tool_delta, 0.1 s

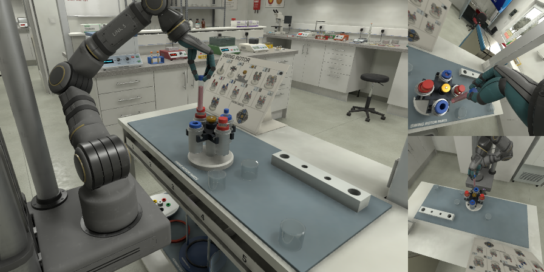R -8 171 769, 1 100 1, 100 -1 -1, 7, tips 13 29 105, 18 49 106, 3 50 106. Base. Camera 462, 0 42 91, 100 -1 0

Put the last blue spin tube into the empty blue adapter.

R505486527501500500493t501512496i499492497m501495498
